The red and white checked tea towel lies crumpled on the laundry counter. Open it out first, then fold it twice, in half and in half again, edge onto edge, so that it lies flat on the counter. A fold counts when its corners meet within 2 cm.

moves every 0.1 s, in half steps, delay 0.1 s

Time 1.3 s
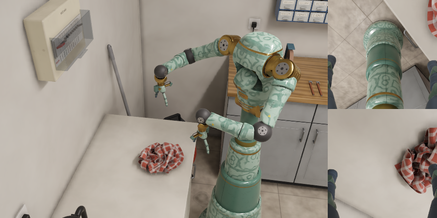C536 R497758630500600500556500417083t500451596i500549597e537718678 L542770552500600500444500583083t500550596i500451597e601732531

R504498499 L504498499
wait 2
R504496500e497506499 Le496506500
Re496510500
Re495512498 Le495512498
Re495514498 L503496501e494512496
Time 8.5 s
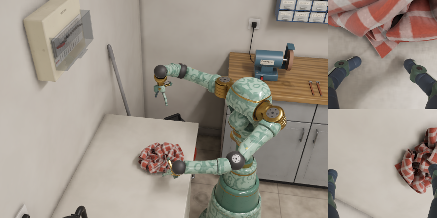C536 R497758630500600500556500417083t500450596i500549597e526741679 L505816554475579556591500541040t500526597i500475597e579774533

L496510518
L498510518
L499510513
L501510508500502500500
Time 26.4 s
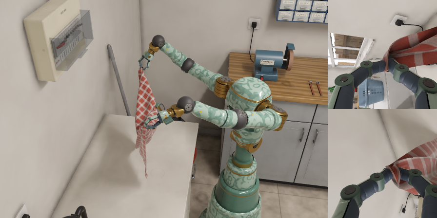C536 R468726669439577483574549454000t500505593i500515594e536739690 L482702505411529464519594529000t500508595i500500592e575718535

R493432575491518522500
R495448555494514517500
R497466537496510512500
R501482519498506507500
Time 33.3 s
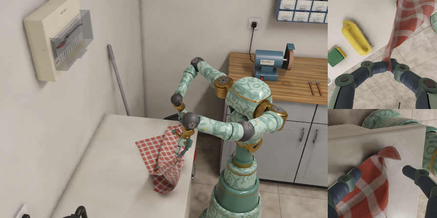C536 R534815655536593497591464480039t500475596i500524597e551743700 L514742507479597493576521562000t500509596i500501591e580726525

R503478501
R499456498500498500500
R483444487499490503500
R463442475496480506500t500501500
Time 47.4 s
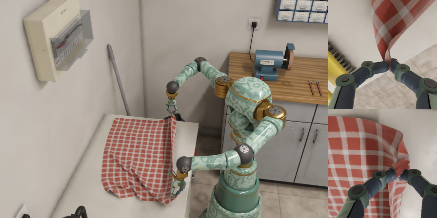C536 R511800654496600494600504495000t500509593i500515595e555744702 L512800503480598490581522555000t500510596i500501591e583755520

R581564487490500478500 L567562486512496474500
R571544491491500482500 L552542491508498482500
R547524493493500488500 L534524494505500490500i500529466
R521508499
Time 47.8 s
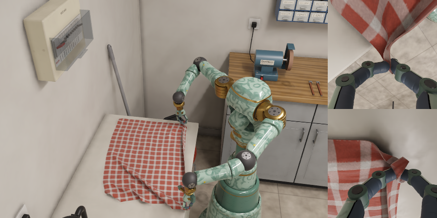C536 R528815651514598488599485493000t500509593i500515595e555744702 L526815500499600498581501558000t500510596i500502591e586761519

L504500500
hold
R502498499
hold
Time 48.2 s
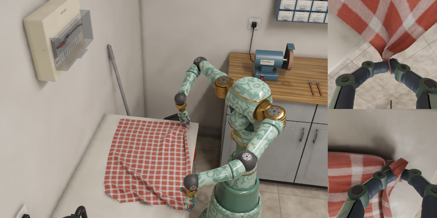C536 R530816651516598486598483493000t500510593i500515595e556743702 L527816500501600499582500558000t500510596i500502591e586762518

hold
R500500500 L502496499
hold
hold
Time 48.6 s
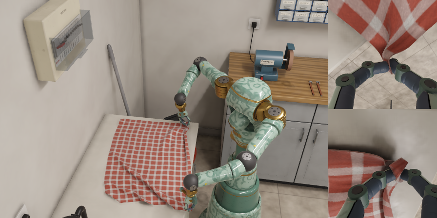C536 R530816651516598486598483493000t500510593i500515595e555743702 L527816500501600499582500558000t500510596i500502591e586762519

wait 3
Rt500521475i500460464 L504500500t500468472i500528468
Rt500511487i500468480 Lt500478485i500518485
Rt500490500i500491498 Lt500500498i500494502
Rt500469504i500509502 Lt500514501i500475506
Rt500467503i500513502 Lt500516501i500471506
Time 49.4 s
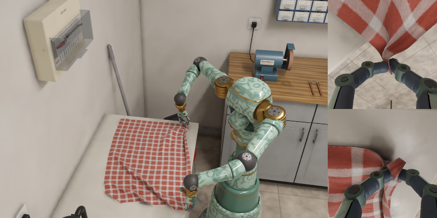C536 R530816651516598486598483493000t500505593i500513595e555744702 L527816500501600499582500558000t500510595i500501590e586762519

Rt500473501 Lt500514501
Rt500487501i500487497 Lt500505500i500490501
Rt500508500i500463481 Li500498500
Rt500492501i500503500 Li500501500
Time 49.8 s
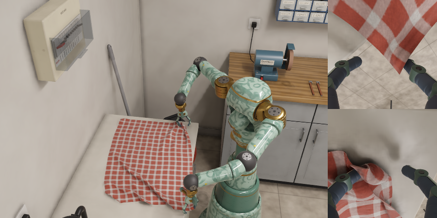C536 R530816651516598486598483493036t500474596i500521597e555743702 L527816500501600499582500558040t500525596i500475597e586762519

Rt500497500i500514503
Rt500497500i500524507
Ri500512502
hold
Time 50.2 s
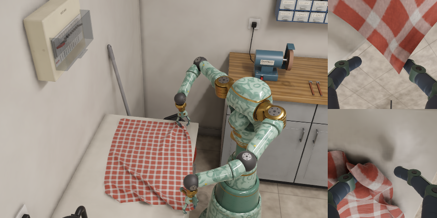C536 R530816651516598486598483493033t500475596i500519596e555743702 L527816500501600499582500558039t500525596i500475597e586762519

hold
R504492499 L503492501
R504472499t500499500 L504470500
R498454501 L503452508e506474487
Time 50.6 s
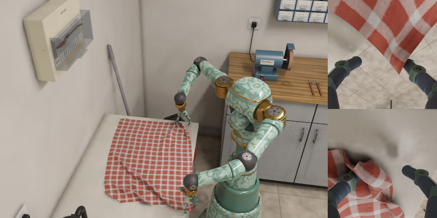C536 R530815651516598486598483493038t500475597i500524597e556743702 L527815500501600499582500558039t500525596i500475597e586762518

R482446504t500501500 L504444533
R465448504501492502500t500501500 L504446558503500503500
R455458506506472511500 L506456574509500507500
R447466507511454519500 L506466587514500510500
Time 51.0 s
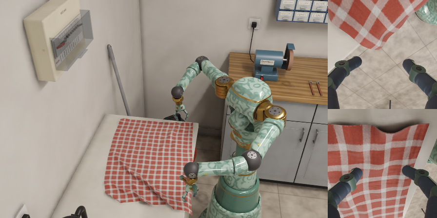C536 R524804652515598488599484498037t500475597i500524597e558743703 L527804508499600501582500558039t500525596i500475597e590757515

R437468508515446524500 L506468604517500513500
R429468511513444525500 L505468618519500512500
R424470513513446523500 L506468626517500513500e495504504
R421472512513446523500 L505468630517500513500e486502509
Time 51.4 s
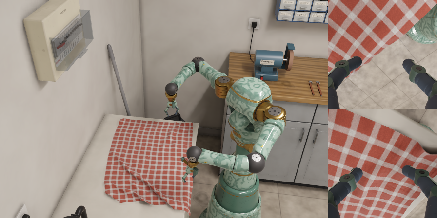C536 R509797654500600501593499537037t500475597i500524597e552743700 L527797532491599513582500558039t500525596i500475597e593758512

R421472512513446523500 L506472632517502511500e478508516
R421476512513446525500 L508476631517502511500e473512520
R421484512513446525500 L510482633519500512500
R421490512515448522500 L510490633519500512500
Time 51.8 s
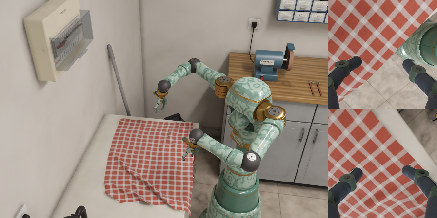C536 R491792657481598507570509571037t500475597i500524597e546743697 L528791561483595525582500557039t500525596i500475597e589759515

R423496511511454519500 L512498632517500513500
R423504511511462517500 L515506633517500513500
R424512513510464516500 L519514632517500513500
R426518512508464516500 L519520632517500513500
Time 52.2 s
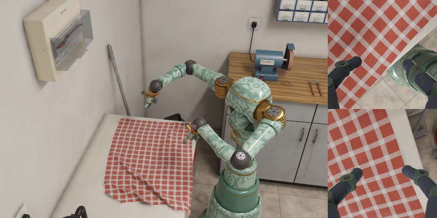C536 R473793660465594507543509590037t500475597i500524597e540744694 L531792590474589538582500557039t500525596i500475597e582765524

R425522511508464516500 L521524631517500511500
R425524511510466516500 L522528628517502511500
R427526510508466516500 L522530628517502513500e477540583
R429526511507466514500 L521528627517500513500e483536587
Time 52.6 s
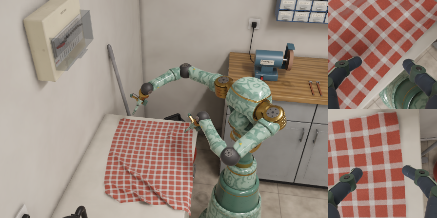C536 R456798662454589502516506598037t500475597i500524597e533746688 L534798619467581549583499556039t500525596i500475597e575775540

R433522510507468514500 L520526618515500512500
R441520509507472512500e460514449 L517524605512500510500
R458514507506478511500 L513518576509500507500
R474504503505486507500 L509510548506500504500
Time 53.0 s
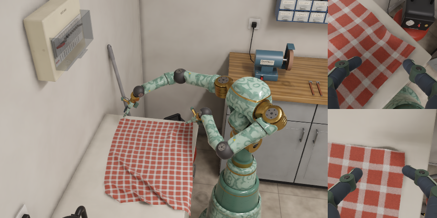C536 R441803664446584495494502600037t500476597i500524597e526750679 L538803644461572557583500556039t500525596i500475597e573782558

R492502501 L508502521
hold
hold
L502500499
hold
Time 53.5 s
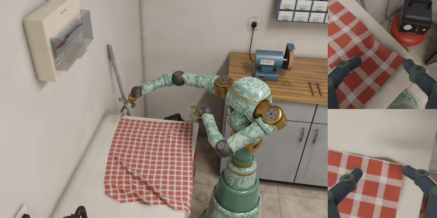C536 R438804665445583494489500599037t500476597i500524597e523751675 L538804648460571558583500556039t500525596i500475597e573784563

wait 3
R506496498
hold
R506496498
hold
hold
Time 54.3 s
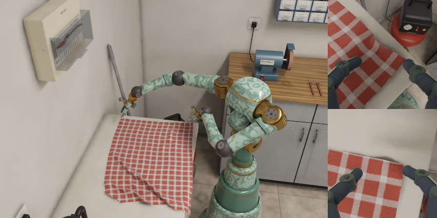C536 R439804665445583494490501599037t500476597i500524597e523751675 L538804648460571558583500556039t500525596i500475597e573784563

R506510498 L500512506505500502500
R506524498 L497526514508500505500
R506534498 L495536517509500507500
R506538498 L496540518509500507500
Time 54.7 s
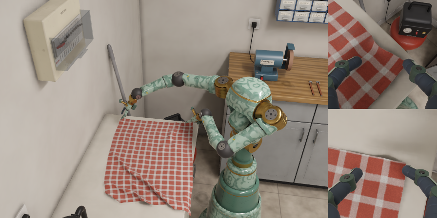C536 R439807665445583494490501599037t500476597i500524597e523752674 L538807650459569560583500556039t500525596i500475597e575786564

R508534497 L497538514506500504500
R506528498 L498530507
R506524498 L501526502e501502504
R506520498 L503522501
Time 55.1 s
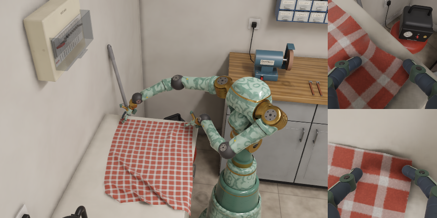C536 R439815665445583494490501599037t500476597i500524597e522756672 L536815653457565563583500556039t500525596i500475597e578790567

L504512499
R506502498
hold
Li500501500
Rt500505500i500495501 Lt500495500i500505500
hold
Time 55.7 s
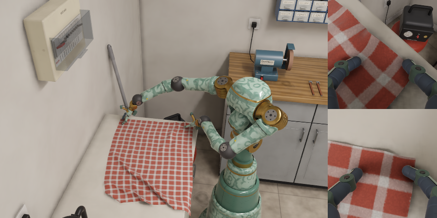C536 R439817664444583494490500599037t500476596i500524596e522757670 L536818653457564564583500556039t500525596i500475597e578790567

Rt500505500i500495500
Rt500505500i500495500 Lt500495500i500505500
Rt500505500i500495500 Lt500495500i500505500
Rt500506500 Lt500495500
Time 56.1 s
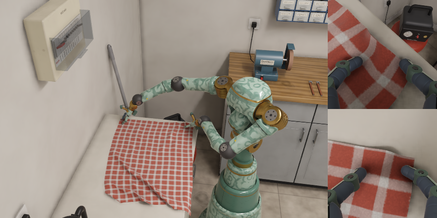C536 R439817665444583494490500599033t500479597i500523597e522757670 L536818653457564564583500556034t500522596i500476597e578790567

Rt500506500i500495500 Lt500495500i500499500
Rt500506499i500495500 Lt500494500i500499500
Rt500507499i500495500
Rt500507499i500495500 Lt500494499
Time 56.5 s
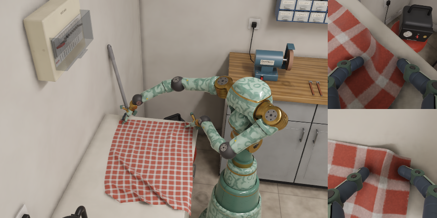C536 R439817664444583494490501599025t500483597i500520597e522757670 L537818653457564564583500556031t500519597i500477597e578790567

Rt500506500i500495500 L499504498t500493499
Rt500505500i500495500
Rt500506500i500495500 Lt500494500
Rt500506500i500495500 Lt500494500
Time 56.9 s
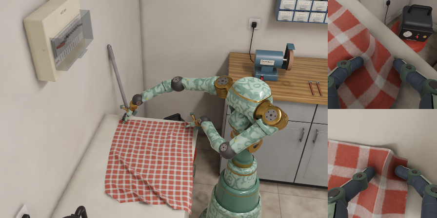C536 R439817664444583494490501599018t500488597i500517597e522757670 L537818653457564564583499556027t500516597i500477597e578790567

Rt500506499i500495500
Rt500507499i500495500 Lt500493499
Rt500507499i500495500 Lt500492499
Rt500507499i500495500
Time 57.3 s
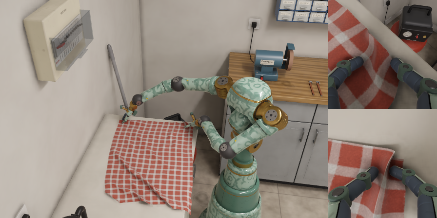C536 R439817664445583493490501599010t500491597i500512597e522758670 L537817653457564564583499556025t500513597i500477597e578790567

Rt500507499i500494500 Lt500493499
Rt500507499i500494500 Lt500493499
Rt500507499i500494499 Lt500493499
Rt500507499i500493499 Lt500494499
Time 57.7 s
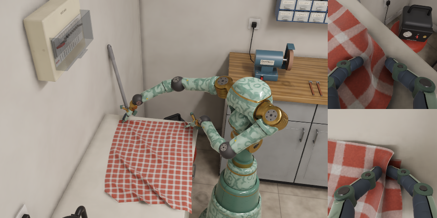C536 R439817664444583493490501599001t500495598i500508598e522757670 L537817653457564564583499556018t500506597i500477597e578790567

Rt500503499i500492499 Lt500494499
Rt500510495i500487494 Lt500494499
Rt500525482i500468475 Lt500494499
Rt500534468i500461453 Lt500496499i500502500
Rt500535462i500462445 Lt500486491i500524492
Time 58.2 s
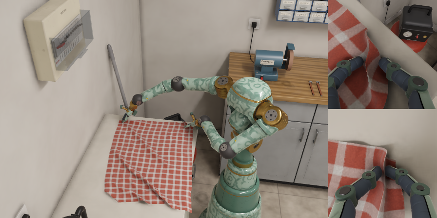C536 R439817664444583493490501599000t500495598i500506598e522757670 L537818653457564564583500556014t500502597i500477597e578790567

Lt500475478i500540475
Rt500535463i500462446 L502502499500500500500t500473468i500542459
Rt500535465i500462448 Lt500476472i500538463
Ri500462449 Lt500477474i500537465
hold
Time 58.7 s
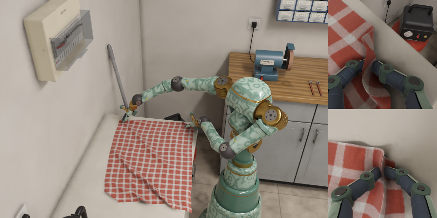C536 R439817664445583493490501599000t500495596i500505596e522757670 L536818653457564564583500556000t500493592i500487594e578791567

Lt500477474
Li500538464
R504500500 L504496499t500477473
R506482500501500504500 L504478499t500476472i500539463
R509460501500502506500 L504456499503500501500t500477475i500538466
R511436500499504509500t500535469i500462454 L508436499503500503500t500481482i500533477
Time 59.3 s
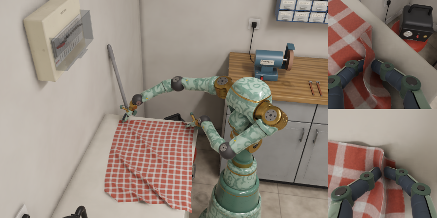C536 R439816664444583494490500599000t500495596i500505596e522756671 L536816653457564563583500556000t500493593i500486595e578790567

R511424500500506511500t500531477i500465466 L509424497503500503500t500486489i500526486e480474492
R510420498500504511500t500526485i500471478 L508418497t500488491i500523489
R508420499499504509500t500522488i500474482 L506416498503500501500
R508414499500504513500 L507410495506500504500
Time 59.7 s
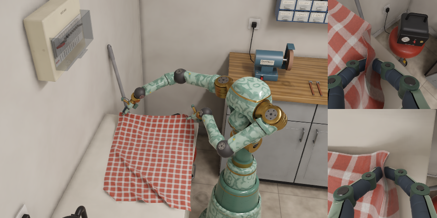C536 R440802665438578495493500600000t500497597i500505597e526749680 L537801652456562565583500556000t500493594i500487595e574786565

R509406497501504519500t500521486i500473480 L509402495509500507500t500487490i500524488e480470497
R509394497500506523500 L509392495511500507500e475462501
R509386497498506524500 L509382495512500508500e474458505
R508380497498504524500 L509376495512500508500i500524487e474454510
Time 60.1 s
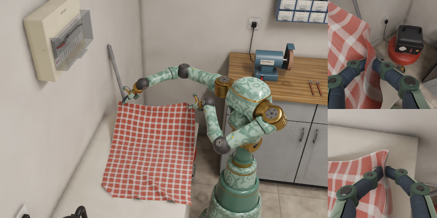C536 R441781664428570498496499600000t500497597i500505597e532745686 L538780652454557568583499556000t500493595i500487596e570779565

R508380497500504523500 L508374493512500508500e468428499
R509380497500506523500 L508374493512500508500e462392484
R509380497500506523500 L510376492512500508500e468372471
R508380497500504523500 L508376493512500508500e481368473
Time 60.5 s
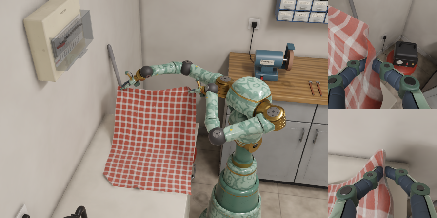C536 R442755664417556500500500600000t500497597i500505597e535742689 L539753650451548573583500556000t500493595i500487596e563763564

R506380498501504525500 L508376493512500508500e497364474
R506380498500504530500 L509374495517498513500e511372472
R508380497502504535500 L507376495523498517500e521390475
R506380498504502539500 L506376493524498519500e526408484
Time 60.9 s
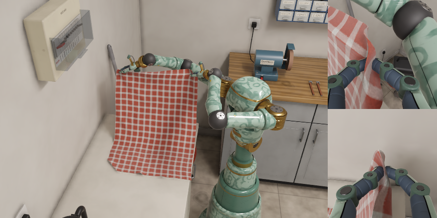C536 R443729664408539503504500600000t500497597i500505597e534739688 L540726649447536577582500557000t500493595i500487596e561734558

R504380499502502540500 L506374493523498517500e522432496
R504380499501502538500 L507376495523498517500e515454507
R504380499501502538500 L505378496524498519500t500486488i500526485e521448505
R504380499504502539500 L504376494524496519500t500483484i500530480e526444507
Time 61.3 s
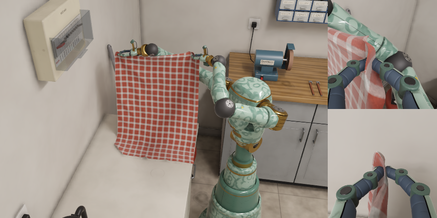C536 R443706664401515505505500600000t500497597i500505597e531736684 L540702648443518580582500558000t500493595i500487596e566718556

R506380498504502539500t500524482i500469474 L506376493523496517500t500480481i500534475e521456516
R504386499503502537500t500527478i500466468 L506382493523498517500t500478477i500536469e523456517
R500396500502502533500t500529475i500463462 L507392495521498516500t500477473i500538464e529454515
R500420500501502525500t500531471i500462456 L509416495516498513500t500476469i500539458e523466515
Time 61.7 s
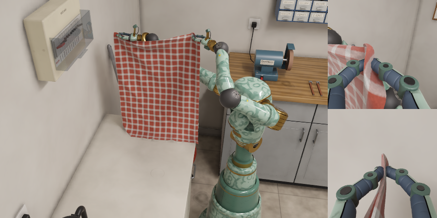C536 R444677664402483507507500600000t500498597i500506597e527729678 L540672647440494580580500560000t500492594i500486596e572707559

R500448500502502518500t500532466i500462449 L509444497512500508500e511482513
R498474501t500533464i500462446 L510470498507500506500t500476470
hold
Rt500533465i500462447
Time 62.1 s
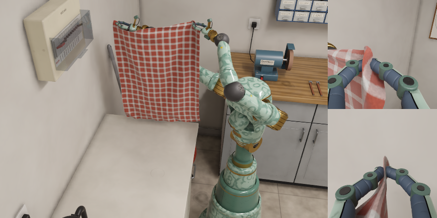C536 R444664663405471508509500600000t500498596i500506597e525724673 L540659647440483578580499560000t500492594i500486596e575701562

R497504499t500533466i500462448
Li500540458
hold
R496504501501500504500
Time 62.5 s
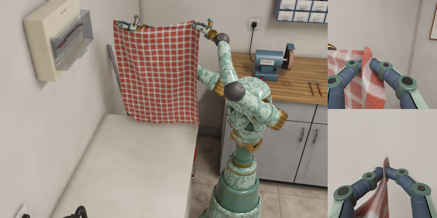C536 R444664663405471508509500600000t500497596i500505596e525724672 L540659647440482578580500560000t500492594i500486596e575701562

hold
hold
R498504501
hold
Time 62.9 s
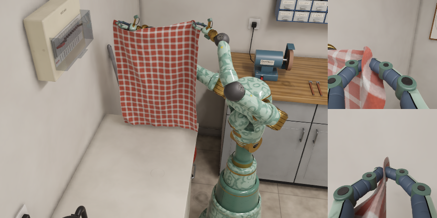C536 R444664663405470508509500600000t500497596i500505596e525724672 L540659647440482578580499560000t500491594i500486596e575701562

hold
hold
hold
hold
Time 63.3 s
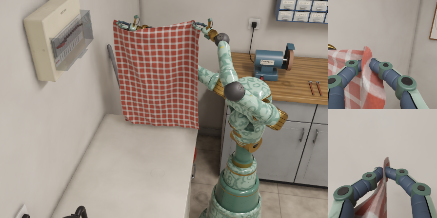C536 R444664663405470508509500600000t500497596i500505596e525724672 L540659647440482578580500560000t500491594i500486596e575701562

hold
hold
hold
hold
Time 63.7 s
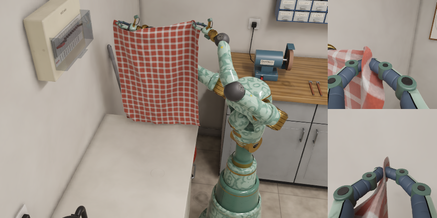C536 R444664663405470508509500600000t500497596i500505596e525724672 L540659647440482578580500560000t500491594i500486596e575701562

hold
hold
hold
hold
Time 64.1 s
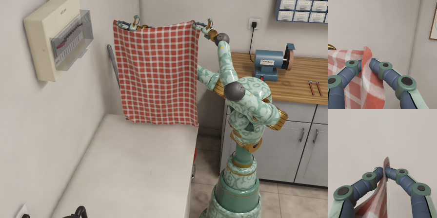C536 R444664663405470508509500600000t500497596i500505596e525724672 L540659647440482578580500560000t500491594i500486596e575701562

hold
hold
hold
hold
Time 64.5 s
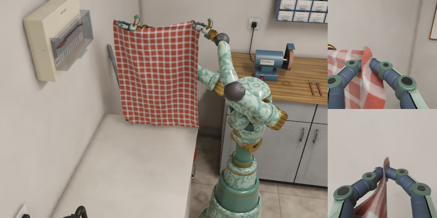C536 R444664663405470508509500600000t500497596i500505596e525724672 L540659647440482578580500560000t500491594i500486596e575701562

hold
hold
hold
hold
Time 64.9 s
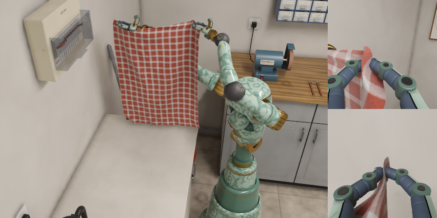C536 R444664663405470508509500600000t500497596i500505596e525724672 L540659647440482578580500560000t500491594i500486596e575701562

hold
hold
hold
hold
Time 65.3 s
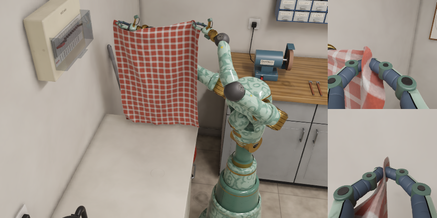C536 R444664663405470508509500600000t500497596i500505596e525724672 L540659647440482578580500560000t500491594i500486596e575701562

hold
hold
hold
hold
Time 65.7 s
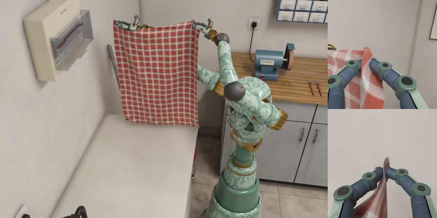C536 R444664663405470508509500600000t500497596i500505596e525724672 L540659647440482578580500560000t500491594i500486596e575701562

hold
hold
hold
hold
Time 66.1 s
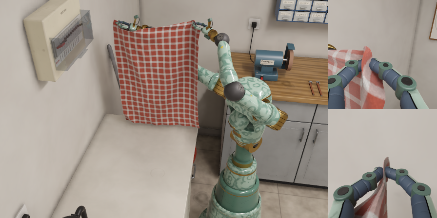C536 R444664663405470508509500600000t500497596i500505596e525724672 L540659647440482578580500560000t500491594i500486596e575701562

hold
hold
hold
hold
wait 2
